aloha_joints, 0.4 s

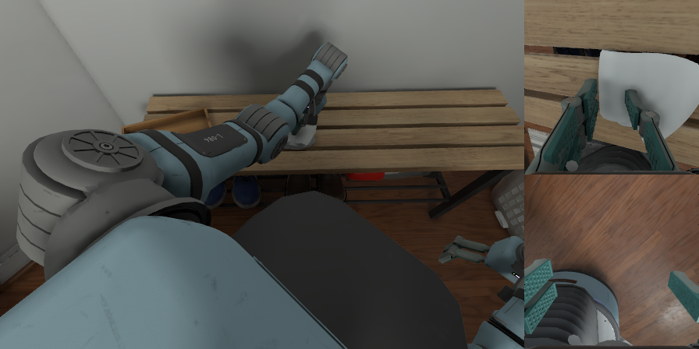R joints 32 0 83 0 -115 0, 454 -212 490, 0 0 -100, 0 -100 0, 120. L joints 50 8 48 -9 -107 38, 484 335 499, -19 23 -96, 70 -65 -29, 33. Torso joints 12. Camera 80 47 1079, 36 35 -86, 69 -72 -1
[0.875, 0.148, 0.832, -0.163, -1.862, 0.660, 0.28, 0.557, -0.001, 1.454, -0.002, -2.001, 0.000, 1.00, 0.012]

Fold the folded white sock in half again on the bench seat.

[0.853, 0.147, 0.864, -0.142, -1.843, 0.672, 0.20, 0.558, -0.002, 1.452, -0.004, -2.001, -0.001, 1.00, 0.012]
